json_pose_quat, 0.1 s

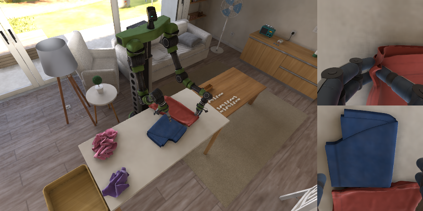R 497 -348 1023, 0 1 -100, -98 -19 0, 126, tips 0 -75 146, 12 74 146, -12 74 147. L 634 60 814, 0 0 -100, -12 -99 0, 0, tips 0 16 143, 12 -1 146, -12 0 146. Base. Camera 1020 -1048 2140, -42 51 -75, 73 68 5
{"right": {"position": [0.497, -0.348, 1.023], "rotation": [0.003, -0.773, 0.635, 0.001], "gripper": 0.126, "thumb": [0.000, -0.075, 0.146], "index": [0.012, 0.074, 0.146], "middle": [-0.012, 0.074, 0.147]}, "left": {"position": [0.634, 0.060, 0.814], "rotation": [0.000, 0.998, -0.058, 0.000], "gripper": 0.000, "thumb": [0.000, 0.016, 0.143], "index": [0.012, -0.001, 0.146], "middle": [-0.012, 0.000, 0.146]}, "base": [0.000, 0.000, 0.000]}

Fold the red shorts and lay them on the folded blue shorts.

{"right": {"thumb": [0.000, -0.075, 0.145], "middle": [-0.012, 0.074, 0.146]}, "left": {"position": [0.634, 0.064, 0.817], "thumb": [0.000, -0.013, 0.127], "index": [0.012, 0.021, 0.132], "middle": [-0.012, 0.025, 0.130]}}
